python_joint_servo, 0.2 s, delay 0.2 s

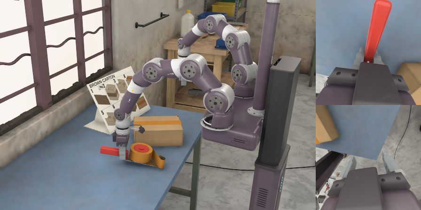R joints 26 26 32 72 0 50 -59, 470 -385 1019, 0 0 -100, 55 -84 0, 80. L joints 5 45 44 62 0 28 21, 494 225 823, 1 0 -100, 43 -90 0, 26. Torso joints 768. Base. Camera -334 1470 1718, 42 -82 -39, -88 -47 2
right.servo_j([0.447, 0.448, 0.560, 1.255, -0.001, 0.877, -1.024])
right.gripper.move(0.080)
left.servo_j([0.082, 0.792, 0.771, 1.081, -0.006, 0.487, 0.370])
left.gripper.move(0.026)
torso.move(0.768)
base.move(0.000, 0.000, 0.000)

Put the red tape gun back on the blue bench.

left.servo_j([0.083, 0.865, 0.764, 1.039, 0.004, 0.474, 0.371])
left.gripper.move(0.000)
